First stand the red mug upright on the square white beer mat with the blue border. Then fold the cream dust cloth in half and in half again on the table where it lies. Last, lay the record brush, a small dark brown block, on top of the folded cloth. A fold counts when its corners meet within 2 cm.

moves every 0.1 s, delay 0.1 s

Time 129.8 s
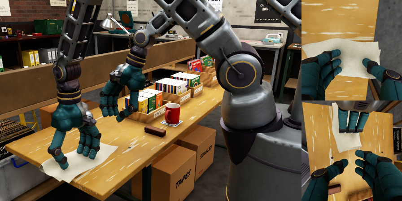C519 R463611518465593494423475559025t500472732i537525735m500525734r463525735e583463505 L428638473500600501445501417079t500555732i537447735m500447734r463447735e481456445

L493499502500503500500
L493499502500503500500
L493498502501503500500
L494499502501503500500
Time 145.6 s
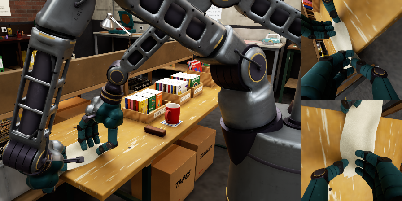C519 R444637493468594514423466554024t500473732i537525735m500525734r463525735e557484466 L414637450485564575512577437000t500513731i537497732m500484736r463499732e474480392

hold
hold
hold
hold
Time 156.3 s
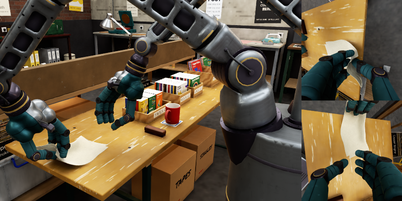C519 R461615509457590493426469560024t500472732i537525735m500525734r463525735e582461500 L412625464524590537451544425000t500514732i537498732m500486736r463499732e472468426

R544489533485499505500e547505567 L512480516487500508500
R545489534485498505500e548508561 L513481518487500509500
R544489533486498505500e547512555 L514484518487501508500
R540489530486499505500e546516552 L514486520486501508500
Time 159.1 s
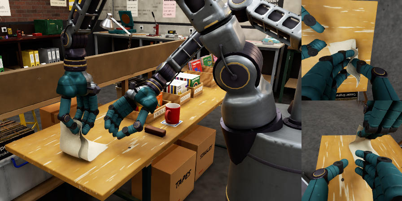C519 R465625500439562450429486569024t500472732i537525735m500525734r463525735e601497553 L428613488498600496445495417000t500514732i537498731m500486736r463500732e495444450

R484511479
R488508485
R491505489
R494504491
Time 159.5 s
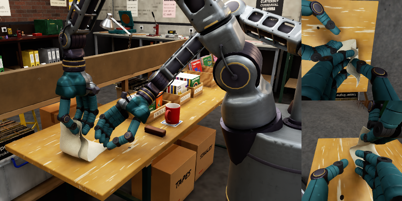C519 R457631491439560449429486569024t500472732i537525735m500525734r463525735e594506551 L428613488498600497445496417000t500514732i537498731m500486736r463500732e495444450

R497502494
hold
hold
R502498500
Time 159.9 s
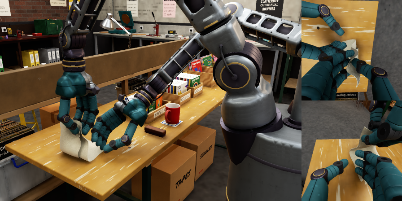C519 R454633489438560450430485569024t500472732i537525735m500525734r463525735e592508551 L428613488498600497445496417000t500514732i537498731m500486736r463500732e495444450

hold
R500500501
R499501501
R499502501
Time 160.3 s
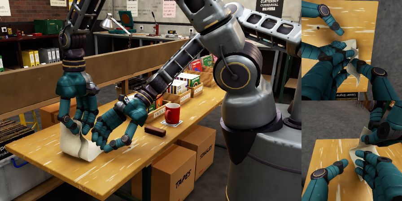C519 R454633489438560450430485570024t500472732i537525735m500525734r463525735e592508551 L428613488498600497445496417000t500514732i537498731m500486736r463500732e495444450

R500501500
R501500502 L501497499
R501499503
R501498504
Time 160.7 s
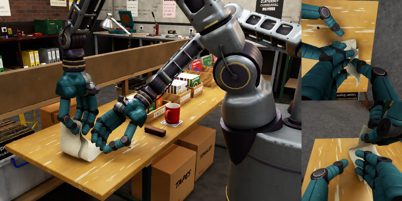C519 R454634490438560450430485569024t500472732i537525735m500525734r463525735e592509551 L428613488498600497445496417000t500514732i537498731m500486736r463500732e495444450

R501498504
R501498505
R501499505
R501498504
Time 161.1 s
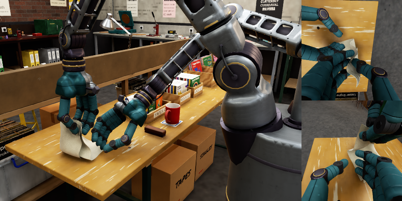C519 R454634492438560450430485570024t500472732i537525735m500525734r463525735e592509551 L428613488498600497445496417000t500514732i537498731m500486736r463500732e495444450

R501498503
R501498502
hold
hold
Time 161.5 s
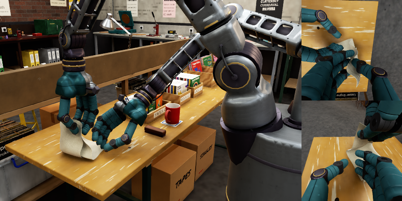C519 R454634494438560450430485570024t500472732i537525735m500525734r463525735e592509551 L428613488498600497445496417000t500514732i537498731m500486736r463500732e495444450

hold
R503488502e497489494
R506477506501500500500e502477493
R514469514502500499500e510468495
R523470521502500498500e515466497
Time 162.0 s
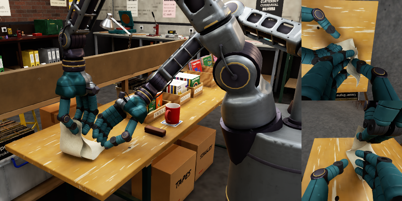C519 R455630495437560450430485570024t500472732i537525735m500525734r463525735e594505551 L428613488498600497445496417000t500514732i537498731m500486736r463500732e495444450

R530474529502499498500e521468500
R535480534502499498500e524472502
R538484536502499498500e525476503
R539485535502499498500e525477502
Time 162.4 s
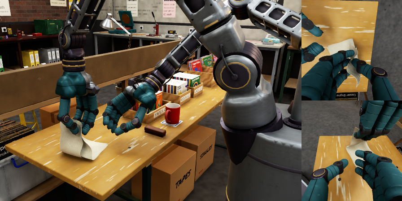C519 R466620507438563453430484570024t500472732i537525735m500525734r463525735e604491552 L428613488498600497445497417000t500514732i537498731m500486736r463500732e495444450

R539484535e523477500
R538485535502499498500e522478499
R536485533502499497500e520481498
R531488528e515485497
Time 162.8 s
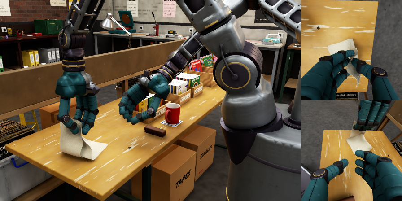C519 R482614522439565455430482569024t500472732i537525735m500525734r463525735e617481554 L428613488498600497445497417000t500514732i537498731m500486736r463500732e495444450

R519492517e506492497
Re497497497
R501499499501499499500
R500498499501499499500
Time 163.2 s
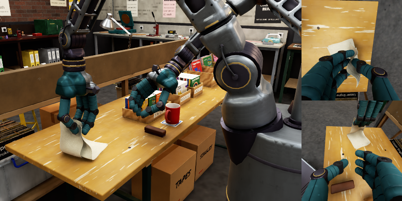C519 R491611530440567455430483569024t500472732i537525735m500525734r463525735e623477553 L428613488498600497445496417000t500514732i537498731m500486736r463500732e495445450

hold
hold
L503499503499499501500
L506501507498498502500
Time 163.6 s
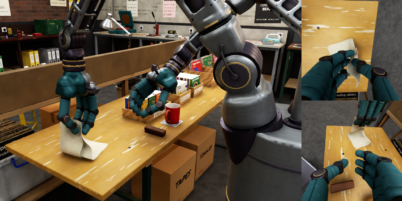C519 R490611530441568455429483568024t500472732i537525735m500525734r463525735e622476552 L428613488498600497445496417000t500514732i537498731m500486736r463500732e495444450

L509502513496497503500
L511503517494496504500
L512505519494495504500
L512507519495495503500
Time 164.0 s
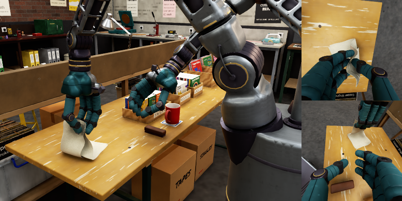C519 R490611530441568455429483568024t500472732i537525735m500525734r463525735e622476552 L431615492495600492449490415000t500514732i537498731m500486736r463500732e495445454

L510508517496496503500
L509509516496497502500
L509511514498497501500
L507513513499497501500
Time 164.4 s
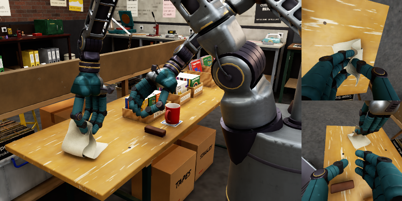C519 R490611530441568455429483568024t500472732i537525735m500525734r463525735e622476552 L435619499492598484455482413000t500514732i537498731m500486736r463500732e494448463

L506514512500497501500
L506515511501497500500
L505513509
L504509506502498500500
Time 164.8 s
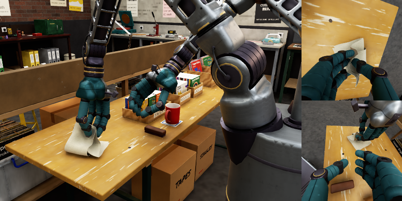C519 R490611530441568455429483568024t500472732i537525735m500525734r463525735e622476552 L437626505492598483459481411000t500514732i537498731m500486736r463500732e491452470

L503504503
hold
hold
hold
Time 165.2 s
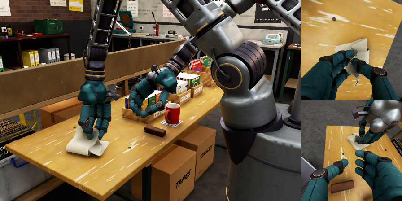C519 R490611530441568455429483568024t500472732i537525735m500525734r463525735e622476552 L438629507493598484461482410000t500514732i537498731m500486736r463500732e490453472

hold
hold
L500493497500499500500
L499488494499498500500
L498482490499497500500
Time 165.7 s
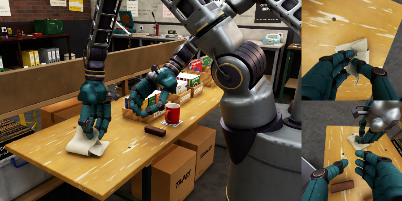C519 R490611530441568455429483568024t500472732i537525735m500525734r463525735e622476552 L438628507493598484461482410000t500514732i537498731m500486736r463500732e490453471

L498478486499497500500
L496476483500497500500
L495476482502496500500
L495478480504496499500
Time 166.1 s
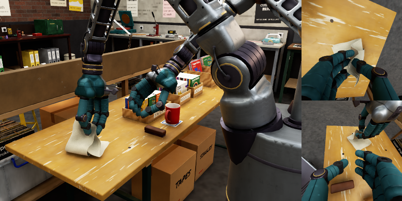C519 R490611530442568455429483568024t500472732i537525735m500525734r463525735e622476552 L436620502493598483465482408000t500514732i537498731m500486736r463500732e493449466

L494480478505497497500
L494482476507498496500
L493483475508499496500
L494485478508499497500
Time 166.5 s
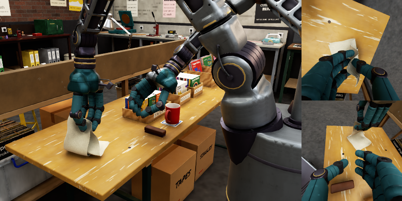C519 R490611530441568455429483568024t500472732i537525735m500525734r463525735e622476552 L434613493497599490469490406000t500514732i537498731m500486736r463500732e497443455

L495488483507499498500
L498493490504499499500
hold
hold
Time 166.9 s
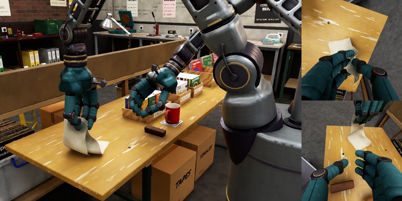C519 R490611530441568455429483568024t500472732i537525735m500525734r463525735e622476552 L431608487500600500469500405000t500514732i537498731m500486736r463500732e499441447

hold
hold
hold
hold
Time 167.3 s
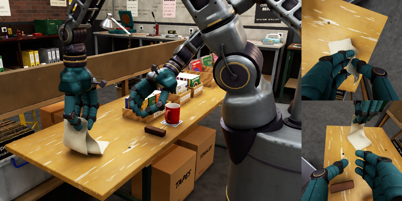C519 R490611530442568455429483568024t500472732i537525735m500525734r463525735e622476552 L431608486500600500470500405000t500514732i537498731m500486736r463500732e499441447

hold
hold
hold
hold
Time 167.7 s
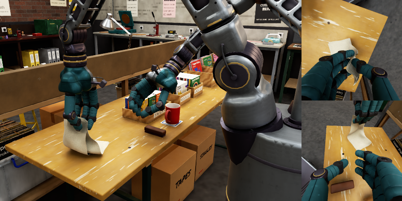C519 R490611530441568455429483568024t500472732i537525735m500525734r463525735e622476552 L431608486500600500470500405000t500514732i537498731m500486736r463500732e499441448

L502491501
L502485502
L502482503
L503484502
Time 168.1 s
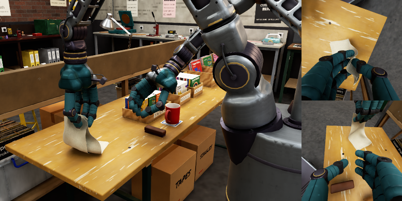C519 R490611530441568455429483568024t500472732i537525735m500525734r463525735e622476552 L432605487500600500470500405000t500514732i537498731m500486736r463500732e501440447

L502489502
hold
hold
hold
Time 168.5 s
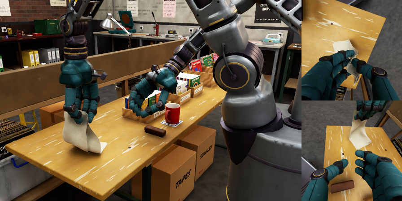C519 R490611530441568455429483568024t500472732i537525735m500525734r463525735e622476552 L432602488500600500470500405000t500514732i537498731m500486736r463500732e503438446

hold
hold
L501498499
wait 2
R504498498500501501500 L502500503498500501500
R508498497501501501500 L504502507495500501500
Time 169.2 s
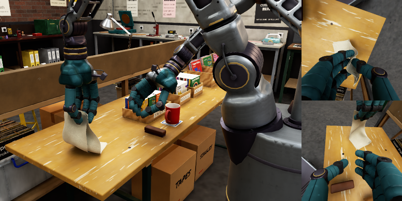C519 R490611530441568455429483568024t500472732i537525735m500525734r463525735e622476552 L432602488500600500470500405000t500514732i537498731m500486736r463500732e503439446

R512498497501502502500 L507506515491500502500
R513497496501502502500 L508509521489500504500
R516498496501503502500 L509512524487500505500
R517496495501503503500 L509513524487500505500
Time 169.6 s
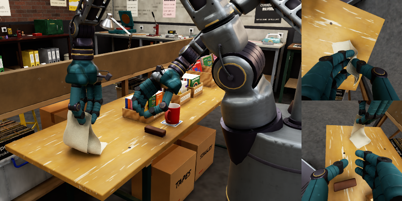C519 R495611529438567459431480570024t500472732i537525735m500525734r463525735e628475554 L434605494497599487470486405000t500514732i537498731m500486736r463500732e500441453

R518497495502503503500 L509514522487501505500
R518497495502502503500 L508515521488501505500r500501500
R517497495501502502500 L508516520489500504500
R515498496500502502500 L507517519490500504500
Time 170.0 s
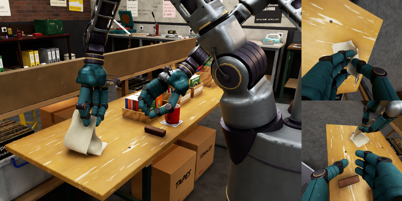C519 R502610527434566464436475573024t500472732i537525735m500525734r463525735e639476558 L437612503491595469472468410000t500514732i537498731m500486736r463500732e495448468

R510498497500501502500 L507518518492501504500e490524537
L507519516493501503500
L506520513494501503500
L505521512495501503500
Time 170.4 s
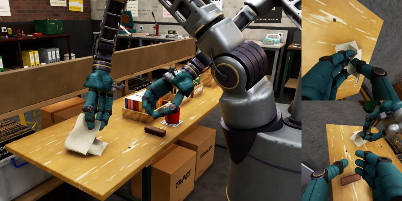C519 R505610526432564466438473574024t500472732i537525735m500525734r463525735e647478561 L439620510487589457473455415000t500514732i537498731m500486736r463500732e491457484

L505518510496500502500
L504513508498500501500
L503507503
L501502500500501501500
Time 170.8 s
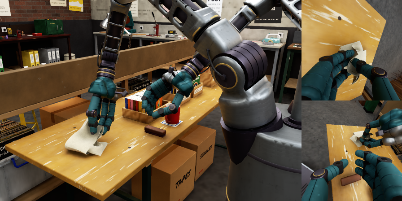C519 R505610526432564465438474574024t500472732i537525735m500525734r463525735e646478561 L440628514486586452474450418000t500514732i537498731m500486736r463500732e490465495

hold
L501498500501500500500
hold
hold
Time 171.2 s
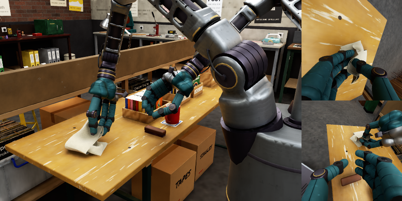C519 R505610526432564465437474574024t500472732i537525735m500525734r463525735e646478561 L440628514485586452474450418000t500514732i537498731m500486736r463501732e490466496

hold
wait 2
L501500499503500499500
L500502498507500498500
L498504495511500497500
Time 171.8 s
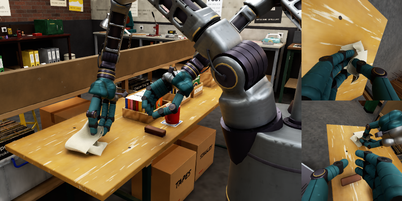C519 R505610526432564465437474574024t500472732i537525735m500525734r463525735e646478561 L440629514485587453474451417000t500514732i537498731m500486736r463501732e490465494

L497505493514500496500
L498506493516500495500
L498505493516500495500
L497504492515500495500
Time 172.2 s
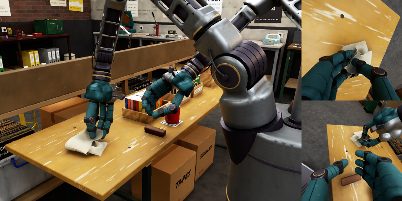C519 R505610526432564465437474574024t500472732i537525735m500525734r463525735e646478561 L439632513490595469471468410000t500514732i537498731m500485736r463501732e487461483

L497503493514500495500
L498503494510500496500
L499502496507500498500
hold
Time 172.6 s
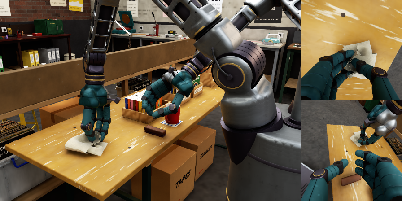C519 R505610526432564465437474574024t500472732i537525735m500525734r463525735e646478561 L438635511496599487470486406000t500513731i537498731m500485736r463500732e484458472

hold
hold
hold
L502500500501500499500t500489495
